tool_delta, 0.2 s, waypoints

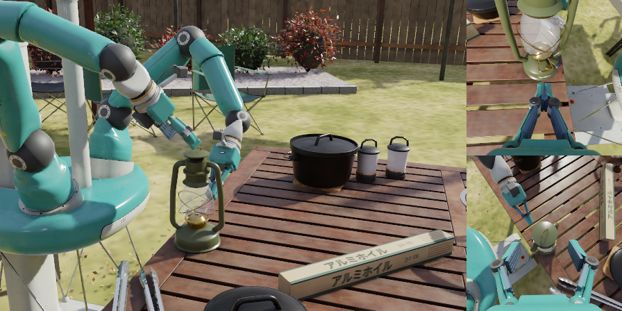R -107 319 1075, 50 77 40, 62 0 -78, 84. L -48 501 1204, -28 64 -71, -93 0 37, 0. Camera 585, 0 31 95, 100 -1 0

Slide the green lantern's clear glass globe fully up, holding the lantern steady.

R499499512501501499500 L503501512
